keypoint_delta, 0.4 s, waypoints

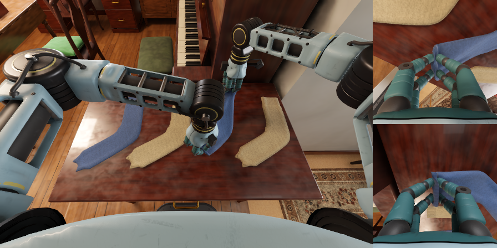R 176 462 461, 0 100 0, 1 0 -100, 0, tips 18 -6 132, 19 8 133, -19 9 133, -19 -6 133. L 42 461 203, 0 100 0, 82 0 57, 0, tips 18 8 132, 19 -8 132, -19 -7 133, -19 9 132. Base. Head 0 58. Camera 702, 0 85 53, 100 0 0

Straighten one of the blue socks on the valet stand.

R502500500500500500500500500t500527483i500461471m500460471r500541469 L502500500496500497504500502t500473483i500537472m500539469r500463472 B500509500
